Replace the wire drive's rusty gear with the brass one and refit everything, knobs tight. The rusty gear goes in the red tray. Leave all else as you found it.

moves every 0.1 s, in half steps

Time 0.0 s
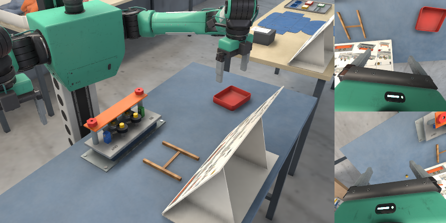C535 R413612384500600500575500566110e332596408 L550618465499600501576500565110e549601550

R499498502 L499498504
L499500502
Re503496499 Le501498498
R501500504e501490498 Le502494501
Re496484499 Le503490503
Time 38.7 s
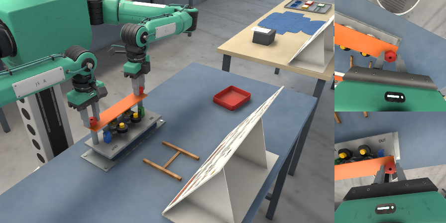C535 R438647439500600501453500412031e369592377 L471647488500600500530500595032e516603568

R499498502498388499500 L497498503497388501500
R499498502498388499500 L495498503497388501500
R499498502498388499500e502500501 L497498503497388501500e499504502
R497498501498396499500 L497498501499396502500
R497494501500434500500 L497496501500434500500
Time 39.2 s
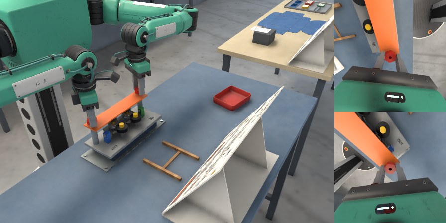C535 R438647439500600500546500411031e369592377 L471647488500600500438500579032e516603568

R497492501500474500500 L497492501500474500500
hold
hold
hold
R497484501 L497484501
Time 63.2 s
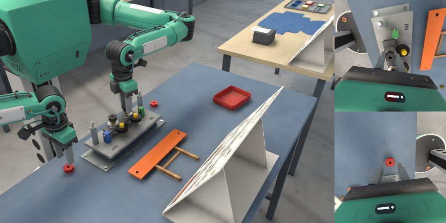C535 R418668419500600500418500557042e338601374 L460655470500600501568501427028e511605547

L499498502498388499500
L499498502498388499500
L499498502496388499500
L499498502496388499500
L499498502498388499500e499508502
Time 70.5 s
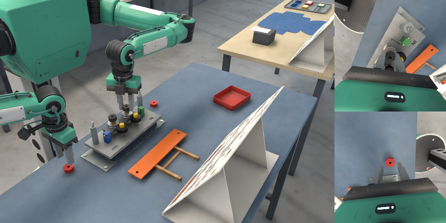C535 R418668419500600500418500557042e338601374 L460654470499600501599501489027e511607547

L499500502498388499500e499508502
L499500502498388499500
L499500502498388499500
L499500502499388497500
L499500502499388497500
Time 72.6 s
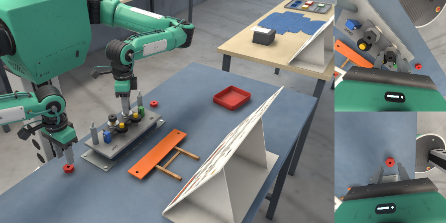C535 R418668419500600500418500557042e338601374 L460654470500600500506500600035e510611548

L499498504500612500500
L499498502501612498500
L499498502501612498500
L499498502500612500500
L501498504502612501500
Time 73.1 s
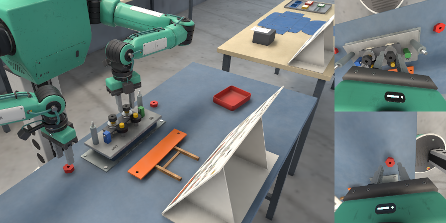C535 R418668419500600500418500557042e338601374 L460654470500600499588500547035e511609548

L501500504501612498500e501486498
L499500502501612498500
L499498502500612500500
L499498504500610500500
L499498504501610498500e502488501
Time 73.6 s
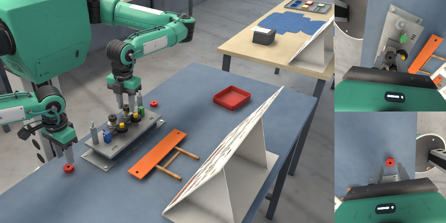C535 R418668419500600500418500557042e338601374 L460654470500600500586500449035e511606548

L499498502501612498500
L499498502500612500500
L499498502500612500500
L501498503501612498500
L499498502501612498500e503484499
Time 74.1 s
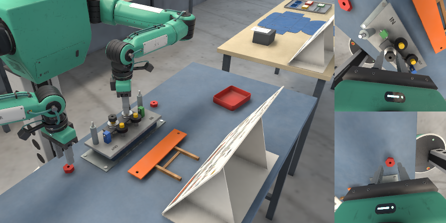C535 R418668419500600500418500557042e338600374 L460654470500600500502500400035e512603548

L499498504500612500500
L499498504500612500500
L499498502500612500500
L499498502501612498500
L499498502501612498500
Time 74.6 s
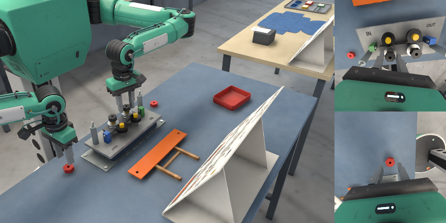C535 R418668419500600500418500557042e338601374 L460654470500600500416500446035e512601547

L499498504500604500500e501490503
L501500504500566500500
hold
L499500502500504500500
L499496502500500500480
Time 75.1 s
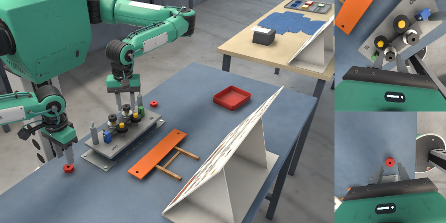C535 R418668419500600500418500557042e338601374 L460654470500600500400500494035e512600548

hold
hold
hold
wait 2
L499498502500454500500
L499498502497410501500
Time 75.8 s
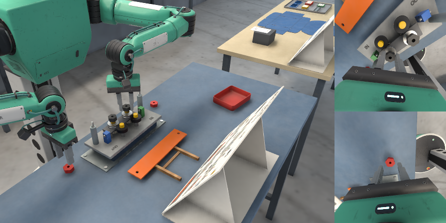C535 R418668419500600500418500557042e338601374 L460654470500600500402500482027e512600547

L499498502497390501500
L499498502499388502500e500504500
L499498502497388501500
L499498502497388501500
L499498502497388501500
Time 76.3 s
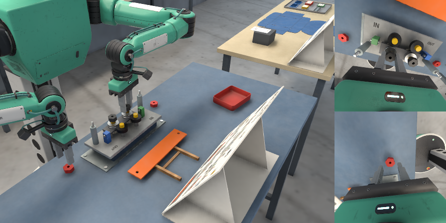C535 R418668419500600500418500557042e338601374 L460654470500600500463500407027e512602547

L499498502497388501500
L499498502497388501500
L499498502498388499500e501504503
L499498502498388499500
L499498502498388499500
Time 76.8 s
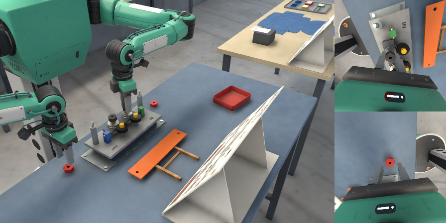C535 R418668419500600500418500557042e338601374 L460654470500600501560501420027e512604547

L499498502496388499500
L499498502496388499500
L499498502498388499500
L499498502498388499500e499508502
L499498502498388499500
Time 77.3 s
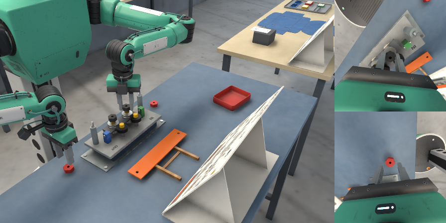C535 R418668419500600500418500557042e338601374 L460654470499600501600501509027e511607547

L499498502498388499500
L499498502498388499500
L499498502498388499500
L499498502498388499500e499508502
L499498502498388499500
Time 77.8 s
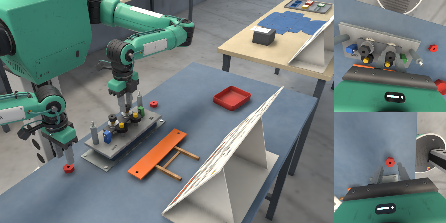C535 R418668419500600500418500557042e338601374 L460654470499600500544500590027e511610547

L499498502498388499500
L499498502498388499500
L501498503498388499500
L501498503498396499514e496512499
L499498502499434497508
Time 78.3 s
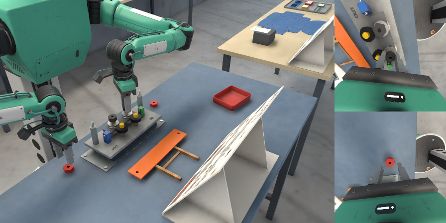C535 R418668419500600500418500557042e338601374 L460654470499600500448499585035e510614547

L499498504499474497500
hold
hold
hold
L499500502500546500500
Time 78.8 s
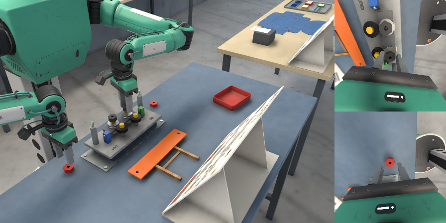C535 R418668419500600500418500557042e338601374 L460654470500600500441500581035e510614547

L499498502500592500500
L499498502500610500500
L501498504500612500500e504480501
L501498504500612500500
L499498502500612500500
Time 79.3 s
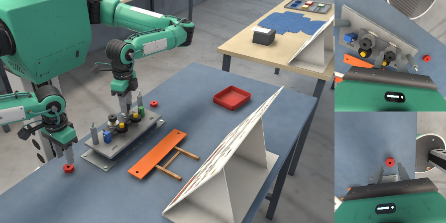C535 R418668419500600500418500557042e338601374 L460654470500600499536501593035e511611548

L499498502503612499500
L499498502501612498500
L499498502500612500500
L499498504500612500500e502484501
L501498504501610498500
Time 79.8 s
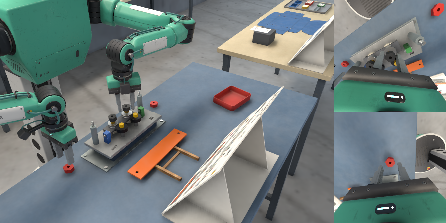C535 R418668419500600500418500557042e338601374 L460654470500600500598500518035e511607548

L501498504501610498500
L499500502500612500500
L499498502500612500500
L499498502501612498500
L499498504501612498500
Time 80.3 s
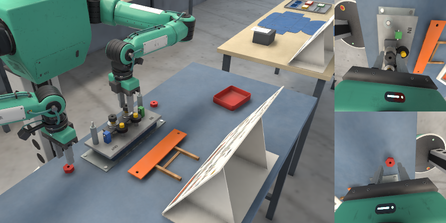C535 R418668419500600500418500557042e338601374 L460654470500600500567500426035e512605548

L499498502501612498500e501488498
L499498502500612500500
L499498502500612500500
L501500504501612498500
L501498504501612498500
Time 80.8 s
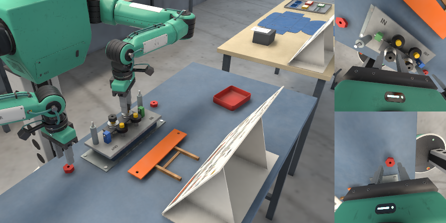C535 R418668419500600500418500557042e338600374 L460654470500600500471500404035e512603548

L499498502500612500500e501486498
L499498502500612500500
L499498502500612500500
L499498504501612498500
L499498504501604498500
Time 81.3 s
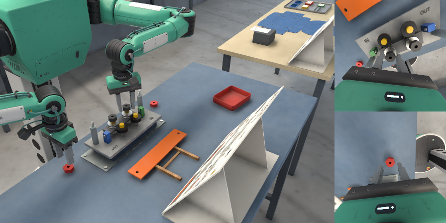C535 R418668419500600500418500557042e338601374 L460654470500600500403500474035e512600548

L499498502500566500500
hold
L499500502500504500500
L499498504500500500480
hold
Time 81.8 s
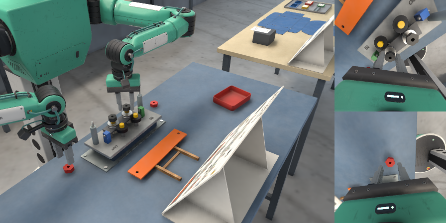C535 R418668419500600500418500557042e338601374 L460654470500600500400500494028e512600547

hold
hold
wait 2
L499498502500454500500
L499498502498410499500e500500500
L499498504498390499500
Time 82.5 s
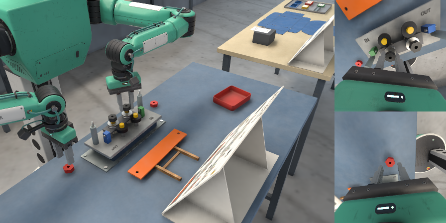C535 R418668419500600500418500557042e338601374 L460654470500600500411500454028e512600547

L499498504497388501500
L499498504499388502500
L499498502499388502500
L499498502497388501500e498508499
L499498502497388501500
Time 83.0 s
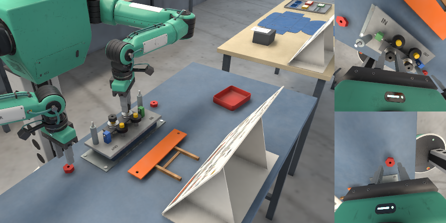C535 R418668419500600500418500557042e338601374 L460654470500600500493500400028e512602547

L499498502497388501500
L499498502498388499500e501506503
L499498502498388499500
L499498502498388499500
L499498502498388499500
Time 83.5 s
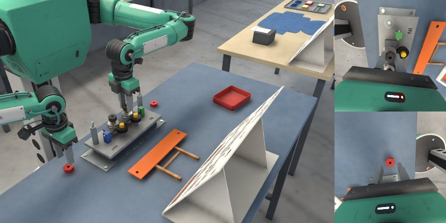C535 R418668419500600500418500557042e338601374 L460654470500600501581501442028e511604547

L499498502498388499500
L499498502496388499500e499508502
L499498502496388499500
L499498502498388499500
L499498502498388499500e498512499
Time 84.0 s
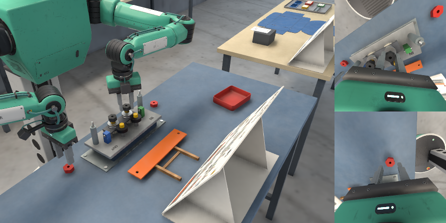C535 R418668419500600500418500557042e338601374 L460654470500600500592500539028e511608548

L499498502498388499500
L499498502498388499500
L499498502498388499500e499512502
L499498502497388501500
L499498502497388501500
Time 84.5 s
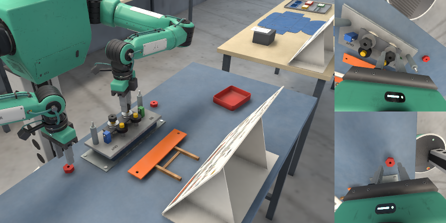C535 R418668419500600500418500557042e338601374 L460654470500600500515500599028e511611547

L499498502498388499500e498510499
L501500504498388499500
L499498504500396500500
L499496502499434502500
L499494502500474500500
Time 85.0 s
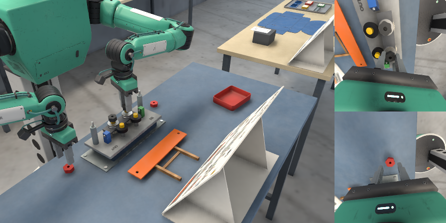C535 R418668419500600500418500557042e338601374 L460653470500600500439500579028e510614547

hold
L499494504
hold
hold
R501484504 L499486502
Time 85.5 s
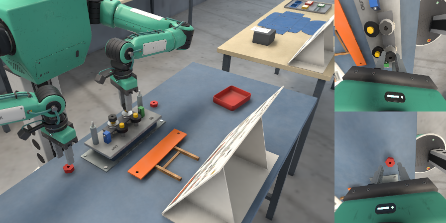C535 R418667419500600500418500557042e338601374 L460653470500600500439500579028e510614547

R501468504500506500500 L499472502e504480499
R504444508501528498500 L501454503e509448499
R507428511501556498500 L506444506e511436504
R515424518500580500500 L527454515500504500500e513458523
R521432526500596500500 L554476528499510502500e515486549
